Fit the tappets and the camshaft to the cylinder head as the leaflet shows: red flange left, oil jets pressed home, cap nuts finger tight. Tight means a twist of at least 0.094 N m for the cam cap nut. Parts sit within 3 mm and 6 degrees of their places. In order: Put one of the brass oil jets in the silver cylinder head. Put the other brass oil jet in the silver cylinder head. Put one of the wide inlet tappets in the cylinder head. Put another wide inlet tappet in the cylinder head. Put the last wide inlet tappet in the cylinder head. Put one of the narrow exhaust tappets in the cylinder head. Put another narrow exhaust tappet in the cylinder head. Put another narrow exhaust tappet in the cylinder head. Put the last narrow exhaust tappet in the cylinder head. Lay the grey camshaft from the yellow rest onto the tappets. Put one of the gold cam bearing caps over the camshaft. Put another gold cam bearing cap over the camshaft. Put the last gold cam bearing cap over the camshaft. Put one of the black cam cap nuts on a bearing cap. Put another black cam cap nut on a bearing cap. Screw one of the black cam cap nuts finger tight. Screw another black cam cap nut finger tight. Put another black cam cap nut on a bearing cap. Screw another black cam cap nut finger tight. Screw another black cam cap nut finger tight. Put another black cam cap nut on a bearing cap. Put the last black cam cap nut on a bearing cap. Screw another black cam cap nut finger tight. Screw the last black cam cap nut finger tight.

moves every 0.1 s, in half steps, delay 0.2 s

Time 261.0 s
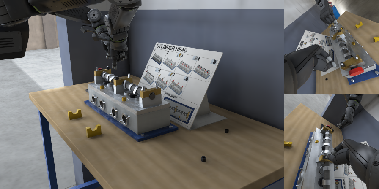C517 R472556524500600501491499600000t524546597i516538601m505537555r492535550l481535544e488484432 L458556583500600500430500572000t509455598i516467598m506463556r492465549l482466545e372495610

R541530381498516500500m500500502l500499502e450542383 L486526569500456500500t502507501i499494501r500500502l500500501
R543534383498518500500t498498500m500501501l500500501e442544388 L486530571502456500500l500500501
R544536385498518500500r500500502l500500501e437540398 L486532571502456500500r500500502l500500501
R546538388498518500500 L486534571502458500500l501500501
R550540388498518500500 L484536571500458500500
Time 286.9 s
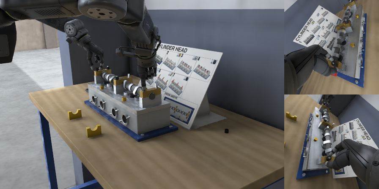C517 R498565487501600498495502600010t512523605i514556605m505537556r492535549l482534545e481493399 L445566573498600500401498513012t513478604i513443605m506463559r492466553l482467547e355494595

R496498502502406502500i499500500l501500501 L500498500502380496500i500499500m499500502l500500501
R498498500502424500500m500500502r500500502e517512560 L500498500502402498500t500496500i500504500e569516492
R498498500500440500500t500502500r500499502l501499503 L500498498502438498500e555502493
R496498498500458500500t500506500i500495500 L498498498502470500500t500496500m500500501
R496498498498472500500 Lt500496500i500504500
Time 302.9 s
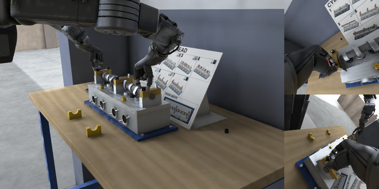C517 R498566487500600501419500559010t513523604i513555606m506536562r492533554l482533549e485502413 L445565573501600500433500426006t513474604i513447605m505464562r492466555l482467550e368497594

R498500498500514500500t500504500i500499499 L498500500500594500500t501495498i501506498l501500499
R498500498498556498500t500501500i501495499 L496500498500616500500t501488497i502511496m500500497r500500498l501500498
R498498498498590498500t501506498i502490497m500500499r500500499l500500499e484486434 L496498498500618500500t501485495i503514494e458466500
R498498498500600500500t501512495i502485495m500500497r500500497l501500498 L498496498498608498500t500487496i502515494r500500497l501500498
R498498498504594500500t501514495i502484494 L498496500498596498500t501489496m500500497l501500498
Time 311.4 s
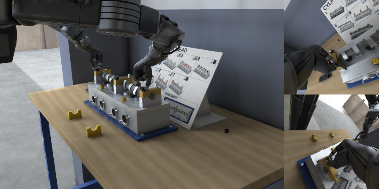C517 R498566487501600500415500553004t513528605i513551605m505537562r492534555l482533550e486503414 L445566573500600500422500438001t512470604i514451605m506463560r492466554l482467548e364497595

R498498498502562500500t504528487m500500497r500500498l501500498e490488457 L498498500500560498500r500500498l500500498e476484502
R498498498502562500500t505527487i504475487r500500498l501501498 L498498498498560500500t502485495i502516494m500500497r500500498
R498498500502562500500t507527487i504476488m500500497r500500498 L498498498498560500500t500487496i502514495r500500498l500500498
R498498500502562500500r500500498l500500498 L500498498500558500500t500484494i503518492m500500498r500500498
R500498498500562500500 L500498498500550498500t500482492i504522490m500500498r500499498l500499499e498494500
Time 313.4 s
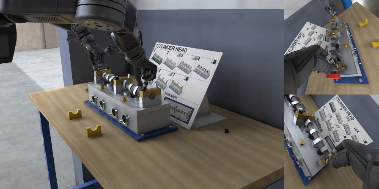C517 R498566487501600500558500581001t513530604i514549605m505538553r492535547l482535543e480498396 L445566573500600500416500554001t517470604i513451605m506462552r492464547l482465543e358495595

R498498498500522500500
Lt495474487i506529484
hold
hold
Lt494474487
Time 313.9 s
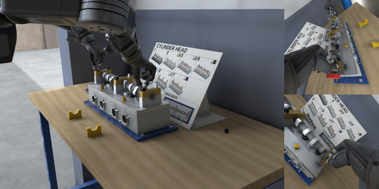C517 R498566488500600500573500568001t513530604i514549605m505538553r492535547l482535543e481499398 L445566573500600499416500554001t517470604i513451605m506462552r492464547l482465543e358495595

hold
hold
R500498496 Lt493474487
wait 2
R500498496500512500500 L498498496502512500500
R500498496500522500500e507496517 L498498496502522500500t492474487i506530483
R498498498500520498500 L498498496500520500500
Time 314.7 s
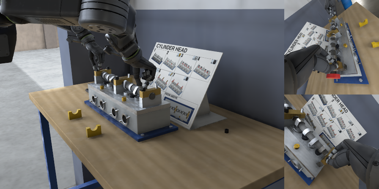C517 R498566487500600500573500568001t513530604i514549605m505538553r492535547l482535543e481499398 L445566573500600500416500554001t517470604i513450605m506462552r492464547l482465543e358495595

R498498498
hold
Rt506528486r499501500
Lt491474487
Rt505521491i503482492r500501500
R500498496500494500500t502508498i501493498r501500500
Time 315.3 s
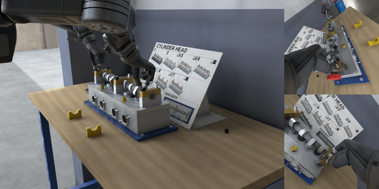C517 R498566487501600500580499561001t513530604i514549605m505538553r492535547l482535543e482499400 L445566573500600500422500562001t517470604i513450605m506462552r492464547l482465543e359496595

R500498496500484500500t500499500i500501500
R498500496500452502500t500499500r500499500 Lt501479490i506530482
R494500495500420502500t499499499i500502500 Lt509492496i505524486r499499500
R492498497500402500500t499499499i500503500 Li504522488
R492496499502398500500t499497500i500504500
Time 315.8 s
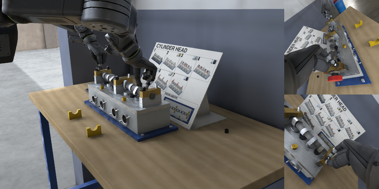C517 R499566487500600499572500569004t514527605i514551605m505538553r492536547l482535543e481498398 L447566572500600500422500562000t505452596i514457603m506461552r492464547l482465543e360496595

R494494501502402498500 Lt508492496i505522487
R496494502502404498500i501501500
R496494504502418498500t500505500i500502500m500499510r500499509l501497507 Li505523486
R492494503504444500500
R492494503502470500500i499502500
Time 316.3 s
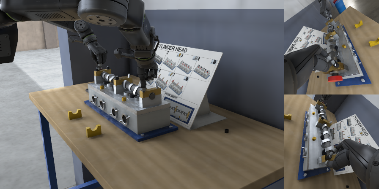C517 R499566486501600499504501600010t513525604i513556605m505538553r492535547l482535543e480495397 L447566572500600500422500562000t507452597i514456604m506461552r491464547l482465543e360496595

Rt499504500l500500502
R492496499500496500500t499504500i499501500
Rt500504500i500501500
R494498501500512500500t500503499i500497500r500500499
R494498501500532500500t502512495i502487497m500500498r500500498l500501499
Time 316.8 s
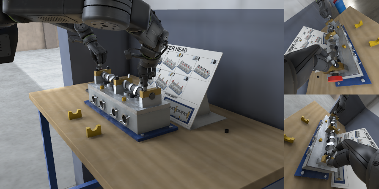C517 R499566487500600500477500597004t513531605i513559605m505537562r492534556l482532550e481497399 L447566572500600500422500562000t507452597i514457604m506461552r491464547l482465543e360496595

R494498501500548500500t503521490i503478493m500500497r500500497l500500498
R492496501500556498500t504526486i504477490l501500498
R492496501500558498500m500500497r500500498l501500498
R494496501500558500500t505526487i505476490r500500498l501500498
R492494503502552500500i504478490m500500497r500500498l500500498
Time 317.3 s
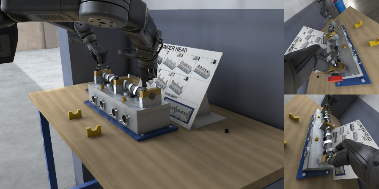C517 R499566487500600500502500600000t512534604i513554604m506537560r492534553l482533548e480495397 L447566572500600500422500562000t507452597i514457604m506461552r491464547l482465543e360496595

R490494505500544498500i504480491r500500498l500500498 Lt508491496
R488494505500536498500t507522488i504479490m500500497r500500498l500500498
R486494499500532500500t505512493i503481491r500500498 Li505523486
R488496499500530500500m500500498r500500498l500501498 Lt508491495
R488496499500530500500t506513493m500500498
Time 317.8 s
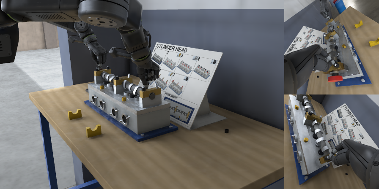C517 R499566487500600500540500592000t510547598i514548603m506537556r492534550l482533545e480495396 L447566573500600500422500562000t507452597i514457604m506461552r491464547l482465543e359496595

R490496499500530498500t503490506i498508502m500499507r500500507l500500506
R490496497500530500500t504496503i500497500m500498506r500500506l500499506 Lt508491495
R490498497500530500500t505505497i502487494m500499502r499501502l500500502
R490500497498532500500t506515491i504476488m500500498r500500498l500500498
R490500499498526500500
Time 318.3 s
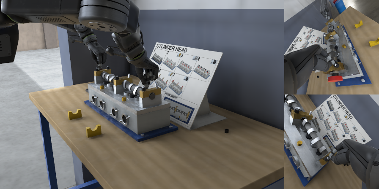C517 R499566487500600501561499579000t509547600i514550604m506537559r492534554l482533548e480498396 L447566572500600500422500562000t507452597i514457604m506461552r491464547l482465543e359496595

Rt506514492m500500498r500500498l501501498
Rm500500498r500500498l501501498
Ri503481490m500500498r500500498
Rm500500498r500500498l500500498
Rr500501498
